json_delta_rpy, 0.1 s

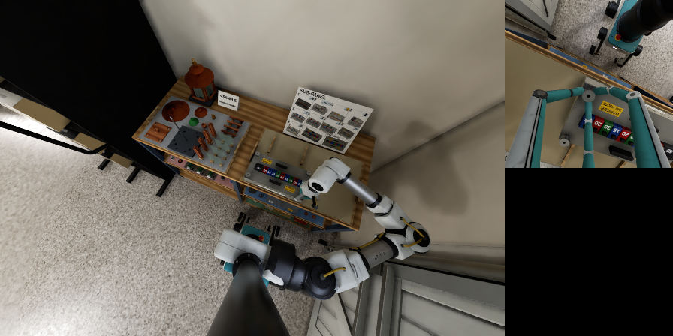R 365 -161 91, 1 0 -100, 12 99 0, 21, tips 0 -17 198, 13 9 198, -15 8 199. Base. Camera 89 12 989, 35 14 -93, 36 -93 -1

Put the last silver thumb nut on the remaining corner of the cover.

{"arm": {"grip": 0.03, "thumb": {"thumb_x": 0.0, "thumb_y": -3.1, "thumb_z": 1.1}, "index": {"index_x": 5.7, "index_y": 1.4, "index_z": 2.4}, "middle": {"middle_x": -4.0, "middle_y": 3.3, "middle_z": 1.3}}}
